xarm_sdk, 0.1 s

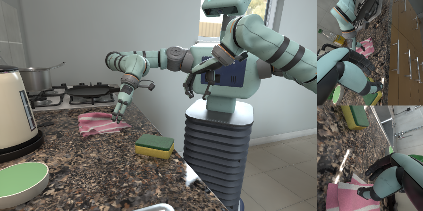R 513 -273 45, 14 -31 -94, 93 36 2, 27, tips 13 20 105, 18 59 105, 3 59 106. L 459 -22 143, 10 -4 -99, 6 100 -4, 26, tips 13 -20 104, 17 -59 106, 4 -59 106. Camera 1005 99 266, -87 -40 -28, -42 91 2
right.set_servo_cartesian([512.9, -273.3, 45.0, 178.6, 20.0, 110.8])
right.set_gripper_position(281)
right.move_thumb(12.8, 19.8, 104.6)
right.move_index(17.7, 59.3, 105.1)
right.move_middle(3.0, 58.7, 105.5)
left.set_servo_cartesian([459.3, -22.0, 142.7, -178.0, 6.1, 176.7])
left.set_gripper_position(276)
left.move_thumb(12.9, -20.0, 104.5)
left.move_index(17.5, -59.0, 105.5)
left.move_middle(3.5, -58.6, 105.6)

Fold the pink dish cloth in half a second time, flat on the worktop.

right.set_servo_cartesian([511.8, -274.3, 44.0, 178.4, 20.0, 112.5])
right.set_gripper_position(289)
right.move_thumb(12.8, 18.7, 104.6)
right.move_index(17.7, 59.8, 105.1)
right.move_middle(3.0, 59.7, 105.5)
left.set_servo_cartesian([459.4, -21.9, 142.6, -178.0, 6.1, 176.7])
left.set_gripper_position(279)
left.move_thumb(13.1, -19.6, 104.6)
left.move_index(17.4, -59.2, 105.5)
left.move_middle(3.5, -58.2, 104.8)
